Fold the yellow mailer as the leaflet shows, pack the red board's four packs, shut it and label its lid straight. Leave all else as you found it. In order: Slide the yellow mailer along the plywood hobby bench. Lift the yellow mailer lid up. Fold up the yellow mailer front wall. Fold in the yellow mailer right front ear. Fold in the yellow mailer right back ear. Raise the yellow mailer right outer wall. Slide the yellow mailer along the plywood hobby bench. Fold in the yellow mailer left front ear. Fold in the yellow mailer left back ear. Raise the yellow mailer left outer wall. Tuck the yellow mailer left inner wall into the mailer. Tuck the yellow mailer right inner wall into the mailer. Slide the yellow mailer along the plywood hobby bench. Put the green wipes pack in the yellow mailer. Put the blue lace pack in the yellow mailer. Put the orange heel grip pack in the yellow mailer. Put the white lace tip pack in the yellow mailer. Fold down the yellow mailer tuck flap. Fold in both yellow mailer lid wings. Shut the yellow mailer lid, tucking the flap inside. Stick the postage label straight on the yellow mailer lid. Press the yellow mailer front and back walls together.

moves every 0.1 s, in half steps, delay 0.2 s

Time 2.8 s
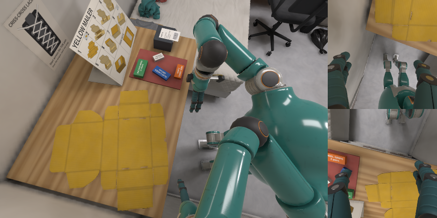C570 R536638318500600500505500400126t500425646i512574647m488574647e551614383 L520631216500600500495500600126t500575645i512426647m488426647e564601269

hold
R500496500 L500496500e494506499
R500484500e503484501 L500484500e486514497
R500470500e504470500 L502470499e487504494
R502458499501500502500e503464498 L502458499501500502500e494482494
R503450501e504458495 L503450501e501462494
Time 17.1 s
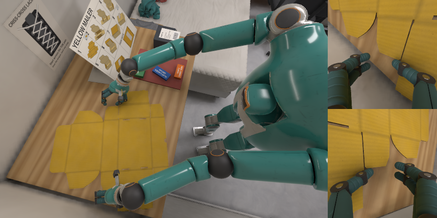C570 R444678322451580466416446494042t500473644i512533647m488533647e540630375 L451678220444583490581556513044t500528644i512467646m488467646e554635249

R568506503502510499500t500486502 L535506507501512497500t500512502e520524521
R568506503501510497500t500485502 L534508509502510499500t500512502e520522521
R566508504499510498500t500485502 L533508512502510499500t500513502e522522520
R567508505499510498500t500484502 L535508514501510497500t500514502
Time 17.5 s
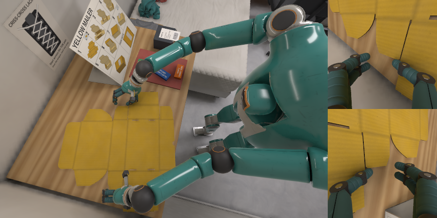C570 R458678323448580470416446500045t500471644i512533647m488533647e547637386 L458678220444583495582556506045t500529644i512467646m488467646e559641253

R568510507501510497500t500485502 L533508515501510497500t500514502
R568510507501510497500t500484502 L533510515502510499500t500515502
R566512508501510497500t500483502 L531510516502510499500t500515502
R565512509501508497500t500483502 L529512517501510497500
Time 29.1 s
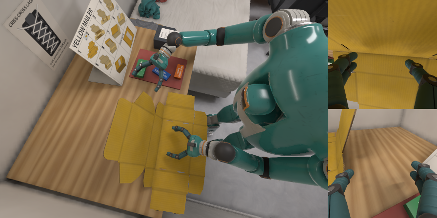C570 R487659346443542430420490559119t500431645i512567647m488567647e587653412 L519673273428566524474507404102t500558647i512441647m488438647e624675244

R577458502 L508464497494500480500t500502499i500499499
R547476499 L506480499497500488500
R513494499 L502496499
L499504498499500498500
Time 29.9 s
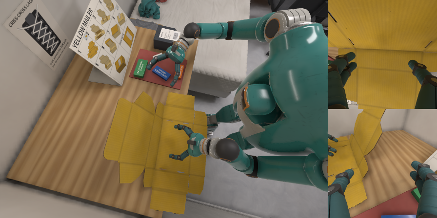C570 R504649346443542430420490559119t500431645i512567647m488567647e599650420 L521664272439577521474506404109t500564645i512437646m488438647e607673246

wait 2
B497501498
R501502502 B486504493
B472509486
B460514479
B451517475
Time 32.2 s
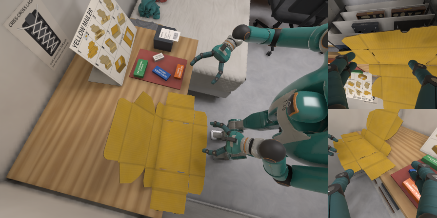C570 R555649352433543439429489570119t500431645i512567647m488567647e661650411 L560665276444577530460506409109t500564645i512437646m488438647e641673237

R506514461528482515500t500502500i500499500m500499500 L468504490496496490500
R506510461528482515500t500510502i500492502m500492502 L469504491496496490500
R506510461530482514500t500503499i500497499m500497499 L469504491496496490500
R506510461530482514500i500498499m500498499 L469506489495494489500
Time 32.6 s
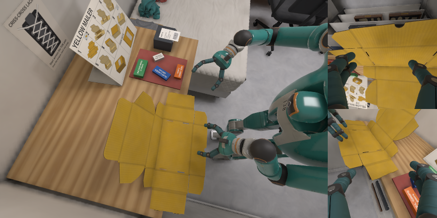C570 R556652343436548440424466555111t500436646i512564647m488564647e657649411 L553665274449582526464507407109t500564645i512437646m488438647e633670238

R506510461528482515500t500499499i500499499m500499499 L468506487495494489500t500498500i500501500
R503510460528484515500t500501500i500497500m500497500 L468506490496496490500i500502500m500501500
R505510459528484515500t500503500i500496500m500496500 L469504491496496490500t500499500
R506510461528482515500t500504500i500496500m500496500 L470504490496496490500e469482510
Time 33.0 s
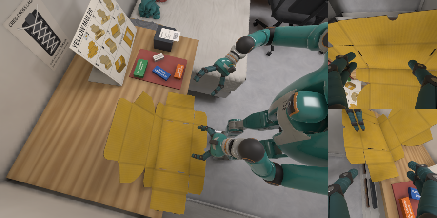C570 R557654335438554443423447535103t500439646i512560647m488560647e651648411 L546667272455587522468507406108t500563645i512438646m488438647e625667239

R506510461528482515500t500504500i500496500m500496500 L470504490496496490500
R506510461530482514500i500496500m500496500 L470506493496494490500
R505512459530482514500t500506500i500496500m500496500 L469506491496494490500
R505510459528482515500t500502500i500496500m500496500 L468504490496496490500
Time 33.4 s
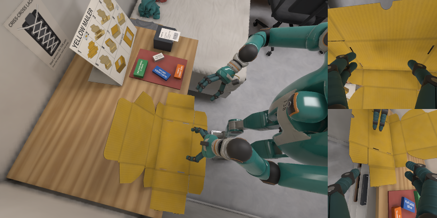C570 R559657326438559448427433512094t500444646i512555647m488555647e643648409 L539668270461590518471507405107t500562645i512439646m488438647e617663240

R506510461528482515500t500506500i500496500m500496500 L468504490495496489500
R507510462528484515500t500502500i500496500m500496500 L469504491495496489500
R508510460528484515500t500506500i500496500m500496500 L469504491496496490500t500498500i500502500m500502500
R508508460530482514500t500507500i500496500m500496500 L469506491496496490500t500496501i500505501m500503501
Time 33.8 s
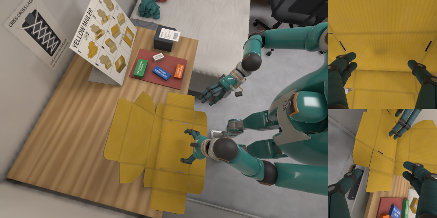C570 R560659317438563453435425486085t500448646i512550647m488550647e635648405 L532669267468594514475506403107t500562645i512439646m488438647e610658240

R508508460530482514500i500495500m500495500 L468506490496494490500t500498500i500502500m500502500
R506512461528482515500t500506500i500495500m500495500 L468504490496494490500t500496501i500505501m500504501
R506514461528482515500i500495500m500495500 L468504490496496490500t500502500i500499500m500499500
R504514462530484514500t500501500i500495500m500495500 L469504491495496492500t500501500m500499500
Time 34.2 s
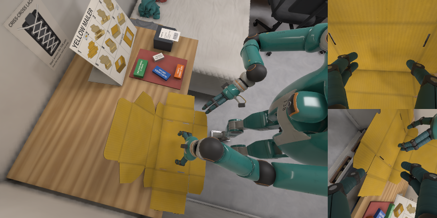C570 R561661308436565459448424461073t500455646i512545647m488545647e626648398 L525670265475596510479505402101t500559646i512442647m488441647e603652240

R506512461530484514500t500504500i500495500m500495500 L470506490495496492500m500499499
R506510461527482514500t500504500i500495500m500495500 L473510491497496492500
R506510461527482514500t500505500i500495500m500495500 L476512492499496494500
R508512460528482515500t500505500i500495500m500495500 L481512493497498495500
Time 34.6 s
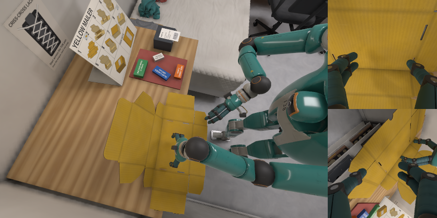C570 R563664300433566466463430438063t500459646i512540647m488540647e618649390 L519672263482598506482503402102t500560646i512441647m488441647e596645240

R506512461528482515500t500505500i500495500m500495500 L487514494498498497500
R506510461530482514500t500505500i500495500m500495500 L491514496499498498500
R508510460530482514500t500506499i500495499m500495499 L494516499
R507510458528484515500t500503500i500497500m500497500 L497514499499500498500
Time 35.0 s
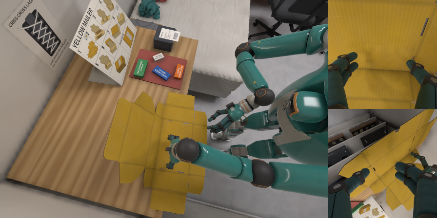C570 R564666291430565470480443421052t500465646i512534647m488534647e611648382 L515675262486599505484502401102t500560646i512441647m488441646e592640241

R507512458528484515500t500505499i500496499m500496499 L497514499
R508512460528482515500t500513497i500490498m500490498 L499512498
R506510461528482515500t500505500i500495500m500495500 L502514499
R504510462528482515500t500502501i500497501m500497501e473480453 L501516502
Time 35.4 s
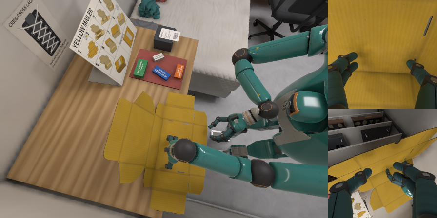C570 R565669282426563476497461408041t500471645i512529646m488529646e604646371 L514678261487599504485502401102t500560646i512441647m488441646e592640241

R504512462530482514500t500502500i500499500m500499500 L501514502
R506516461530482514500t500512497i500491498m500491498 L500514500
R505524459527484514500t500501500i500499500m500499500 L502518499
R504550462521488511500t500507498i500493499m500493499 L502522499
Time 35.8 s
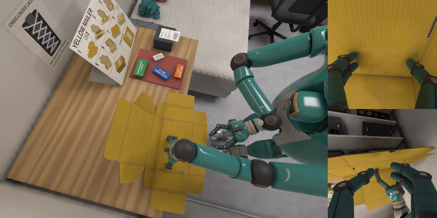C570 R566671274422559479514483402029t500477645i512524646m488524646e599642361 L514680262487599504485502401102t500560646i512441647m488441646e592641241

R499572465514490508500t500495502i500501501m500501501 L502528499
R487578475509494504500i500501501m500501501
R471566483e507510484
R456538490e496498493 L501528497i500499501
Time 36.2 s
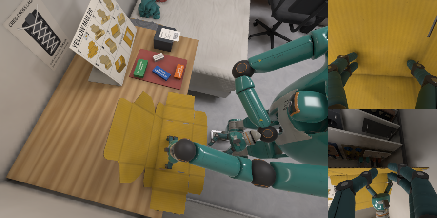C570 R567683266419556481523499403021t500481644i512519646m488519646e599643351 L514681262486599504485502401103t500561645i512441646m488441646e592640241

R450512496e490490499
R466500498
hold
hold
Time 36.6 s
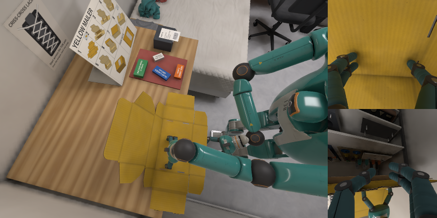C570 R559691264419556481523500403026t500478645i512521646m488521646e600644348 L514681262486599504485501401103t500560645i512441646m488441646e592640241

R493468500
R496440500
R488430500
R478434502 Li500499502
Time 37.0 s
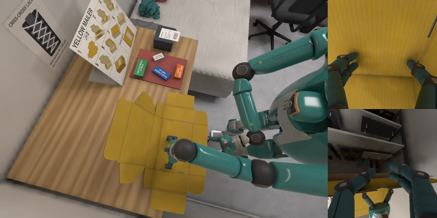C570 R559687264419556481523500403026t500478645i512521646m488521646e599643348 L514681262486599504485502401103t500560645i512441646m488441646e592640241

R465438505e473462510
R454448510e474462514
R445458511e478466514
R437468509 Lt500500501
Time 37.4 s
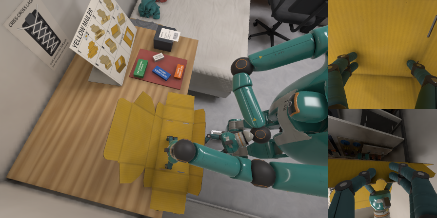C570 R554674265420556481523499403025t500478645i512521646m488521646e594637350 L514680261486599504485502401102t500560645i512441647m488441646e592640241

R433486509
R435504510t500497501 Li500499500
R441516511t500496502
R448522511
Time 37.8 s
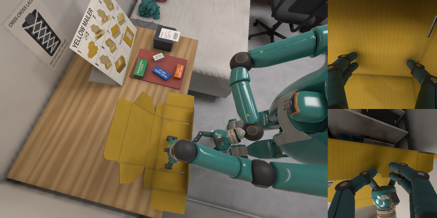C570 R542669266419556481523500403024t500480645i512521646m488521646e591631352 L514680262486599504485502401102t500560646i512441647m488441646e592640241

R465516508t500495502
Rt500494502 Li500499500
hold
R495506503t500492502
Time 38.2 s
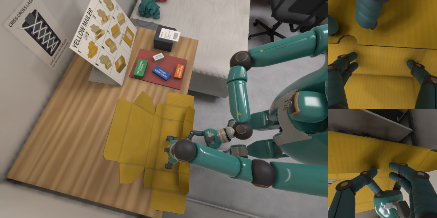C570 R535671268419556481523500403023t500481645i512521646m488521646e591630353 L514680262486599504485502401102t500560646i512441647m488441646e592640241

R528494499
R564486497t500491502e504506502
R584492499498504497500t500494502e509514499
R581500506493510493500t500497501e515526498
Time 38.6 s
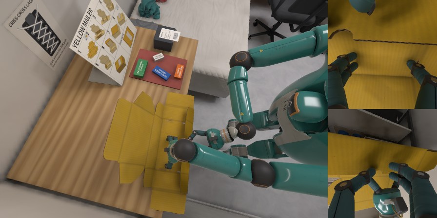C570 R540670267419556481523500403028t500476646i512521646m488521646e591631353 L514680262486599503485501401102t500560646i512441646m488441646e592640241

R556500514488518489500e515526498
R525496522486524485500t500504499
R508494524486528481500t500505498
R500494523486528481500
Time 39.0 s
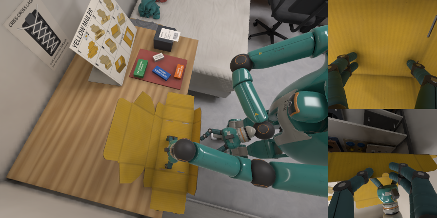C570 R555669270421559485513492401032t500472647i512521646m488521646e593635353 L514680262486599503485501401102t500560646i512441646m488441646e592640241

R498494523484528482500 Lt500501500
R499494524484528482500t500499500i500502500m500502500
R499492524484528482500
R497492525484528482500
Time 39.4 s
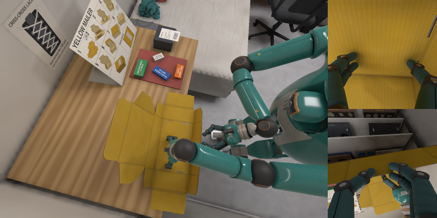C570 R556667275428569493490480403027t500477645i512521646m488521646e596638353 L514680262486599504485501401103t500560646i512441646m488441646e592640241

R497494525484528482500
R495494527485528483500
R497492525485528483500 Lt500500499
R497490525484528482500t500498500i500502500m500502500 Lt500500499i500498501
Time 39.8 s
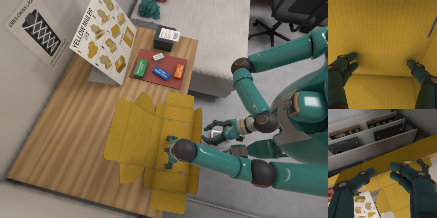C570 R556665281437578498467471410030t500476645i512523646m488523646e598642353 L514680262486599504485501401103t500561646i512441646m488441646e592640241

R497492525484528482500 Lt500499500
R497492525484528482500i500502500m500502500 Lt500500501
R497492525484528482500 Li500499501
R497494525487528482500
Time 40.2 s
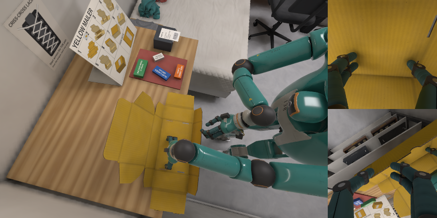C570 R557663287448585500445466424033t500474645i512524646m488524646e600644353 L514681261486599504485502401103t500560645i512440647m488441646e592640240

R495492527487528482500e495494510
R495492527484528482500t500498500i500502500m500502500e484480527 Lt500500501
R495492527484528482500e482476532
R497492525484528482500t500498500i500502500e487480529
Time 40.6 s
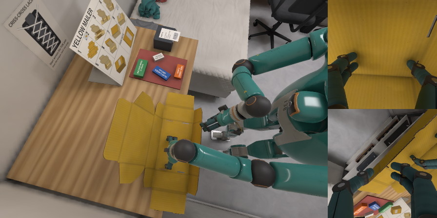C570 R557661293460592500426467442034t500474645i512525646m488525646e601645354 L514680261486599504485502401102t500560645i512440647m488441646e592640241

R497492525484528482500e491486527
R497492525484528482500e495490527
R497494525484526482500e495490527
R495492527484526482500t500498500i500502500m500503500e495484534
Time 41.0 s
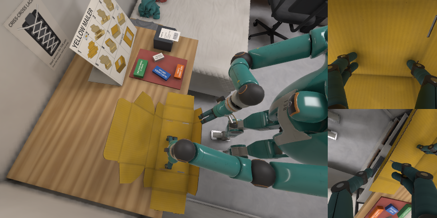C570 R557659299472596495411472463038t500472645i512527647m488527647e598641361 L514680262486599504485502401102t500560646i512441647m488441646e592640241

R495494527484528482500e494480539 Li500499500
R495494527484528482500m500502500e494478544
R495498527484528482500e496478547
R493500526484528482500e500476549
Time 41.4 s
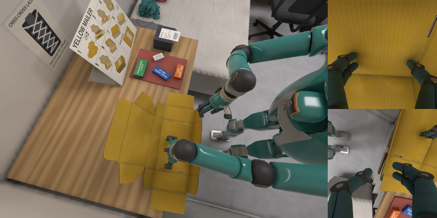C570 R557657304483598488403482486042t500470645i512529647m488529647e597638368 L514680262486599504485502401102t500560646i512441647m488441646e592640241

R491510527484528482500e506480551
R490524525485526483500t500498500i500502500m500502500e512486549
R486552518490518487500e517506532
R480572510493508493500
